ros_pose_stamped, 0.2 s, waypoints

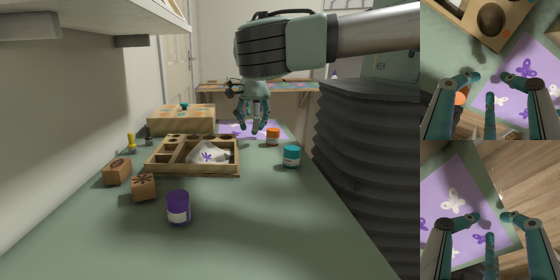R 393 -356 31, 0 0 -100, -85 -53 0, 42, tips 0 -29 146, 25 15 146, -25 14 146. L 395 -131 44, 1 0 -100, 91 -42 1, 42, tips 0 29 147, 25 -14 147, -25 -14 147. Base. Camera 455 566 261, 10 -93 -35, -99 -10 -3
right_pose: {position: {x: 0.3927, y: -0.3557, z: 0.0314}, orientation: {x: -0.876, y: 0.482, z: 0.001, w: 0.000}}
right_gripper: {position: 0.0419}
right_thumb: {thumb_x: 0.0000, thumb_y: -0.0287, thumb_z: 0.1462}
right_index: {index_x: 0.0248, index_y: 0.0147, index_z: 0.1465}
right_middle: {middle_x: -0.0255, middle_y: 0.0145, middle_z: 0.1463}
left_pose: {position: {x: 0.3954, y: -0.1313, z: 0.0439}, orientation: {x: 0.843, y: 0.538, z: 0.004, w: 0.003}}
left_gripper: {position: 0.0416}
left_thumb: {thumb_x: 0.0000, thumb_y: 0.0291, thumb_z: 0.1469}
left_index: {index_x: 0.0246, index_y: -0.0142, index_z: 0.1469}
left_middle: {middle_x: -0.0251, middle_y: -0.0144, middle_z: 0.1468}
base: {forward: 0.0000, left: 0.0000, turn_left: 0.000}

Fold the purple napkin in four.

right_pose: {position: {x: 0.3928, y: -0.3556, z: 0.0316}, orientation: {x: -0.876, y: 0.482, z: 0.001, w: 0.000}}
right_gripper: {position: 0.0424}
right_thumb: {thumb_x: 0.0000, thumb_y: -0.0286, thumb_z: 0.1462}
right_index: {index_x: 0.0250, index_y: 0.0149, index_z: 0.1465}
right_middle: {middle_x: -0.0259, middle_y: 0.0152, middle_z: 0.1462}
left_pose: {position: {x: 0.3866, y: -0.1500, z: 0.0338}, orientation: {x: 0.854, y: 0.520, z: -0.001, w: 0.001}}
left_gripper: {position: 0.0421}
left_thumb: {thumb_x: 0.0000, thumb_y: 0.0291, thumb_z: 0.1471}
left_index: {index_x: 0.0250, index_y: -0.0145, index_z: 0.1470}
left_middle: {middle_x: -0.0256, middle_y: -0.0144, middle_z: 0.1470}
base: {forward: 0.0002, left: 0.0002, turn_left: 0.000}
